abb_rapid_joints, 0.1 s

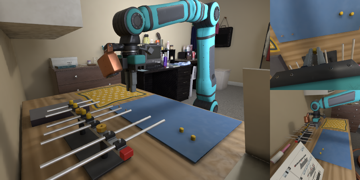R joints 11 8 96 0 77 -1, 717 -132 164, -1 0 -100, 19 98 0, 14. Base. Camera 1112 200 303, -75 -60 -27, -62 79 -3
MoveAbsJ [11.4,7.6,95.8,-0.1,76.8,-0.5], vmax, fine, tool0;
g_MoveTo 13.8;
Set_base [0.0,0.0,0.0];

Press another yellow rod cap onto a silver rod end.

MoveAbsJ [10.1,14.1,87.3,0.0,78.4,0.8], vmax, fine, tool0;
g_MoveTo 0.0;
